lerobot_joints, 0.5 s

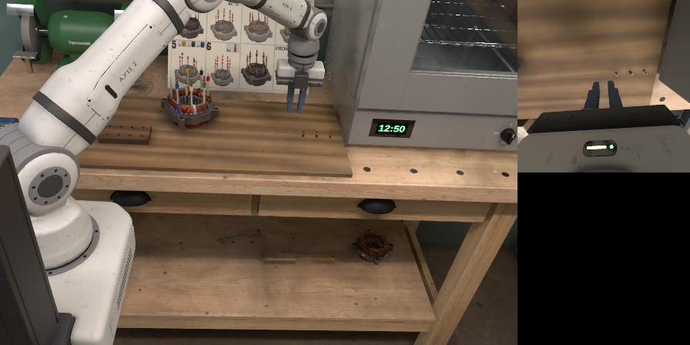R joints 44 50 72 0 59 -45, 539 -460 101, 0 1 -100, 2 -100 -1, 15. Torso joints 569. Base. Camera -548 -306 767, 77 -6 -63, -1 -100 7
{"j1.pos": 44.0, "j2.pos": 50.1, "j3.pos": 71.6, "j4.pos": 0.4, "j5.pos": 58.6, "j6.pos": -45.2, "grip.pos": 14, "t1.pos": 569.4, "forward.pos": 0.0, "left.pos": 0.0, "turn_left.pos": 0.0}

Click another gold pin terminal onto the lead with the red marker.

{"j1.pos": 46.1, "j2.pos": 56.0, "j3.pos": 66.5, "j4.pos": 0.3, "j5.pos": 57.6, "j6.pos": -47.3, "grip.pos": 14, "t1.pos": 569.5, "forward.pos": 0.0, "left.pos": 0.0, "turn_left.pos": 0.0}
